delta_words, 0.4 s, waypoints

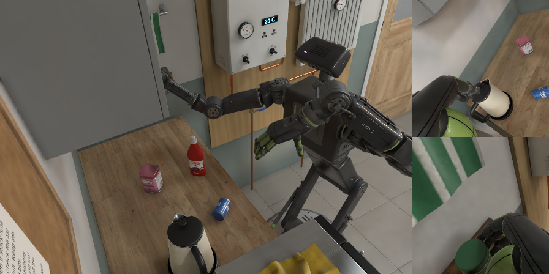R -336 767 1486, -63 54 56, 67 1 74, 46, tips 15 16 124, 21 77 125, 4 76 125, -12 70 122, -28 88 110. L 151 616 679, -6 100 2, 99 7 -13, 96, tips 15 12 123, 21 -106 124, 4 -106 125, -13 -107 122, -28 -104 102. Base. Camera 2002, -6 62 78, 100 9 0

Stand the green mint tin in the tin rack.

R left 7 down 5 away 16 tipnear 1 tipright 1 close 14t502532491i500481496m501487496r500498500l500501500 L right 0 B500500500
